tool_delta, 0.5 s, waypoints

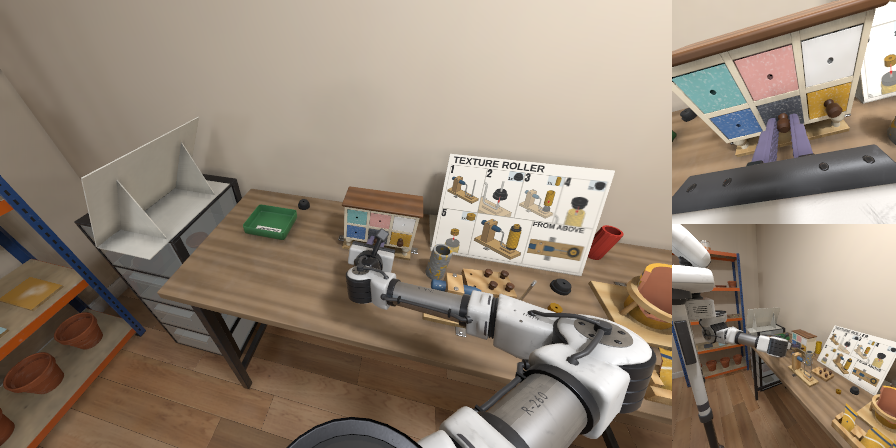R 118 537 549, 28 31 91, 96 0 -29, 18. Base. Camera 615, 0 65 76, 100 0 0

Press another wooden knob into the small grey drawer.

R503501505500499500515 B501500500
